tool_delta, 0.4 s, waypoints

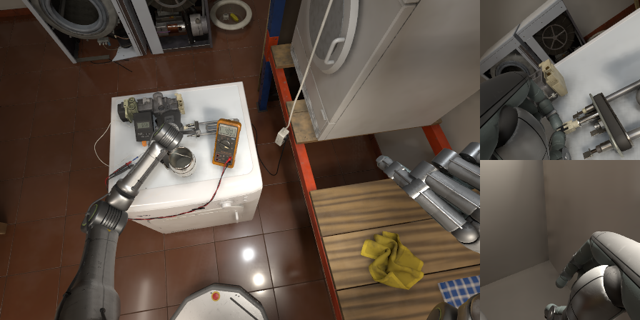R 196 302 112, -54 36 76, -68 -72 -13, 14, tips 18 33 148, 18 79 149, 7 52 88, -12 48 78, -25 47 71. L -245 958 532, -2 99 12, 25 12 -96, 0, tips 20 -45 127, 22 -65 129, 8 -53 75, -12 -51 67, -26 -50 61. Camera 965, 1 93 38, 100 -1 0

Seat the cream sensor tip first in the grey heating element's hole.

R500500500500500500499t500500500i500499500m500500500r500500500l500500499 L503501500500500500501t503483491i504518489m500501501r500500500l500500500
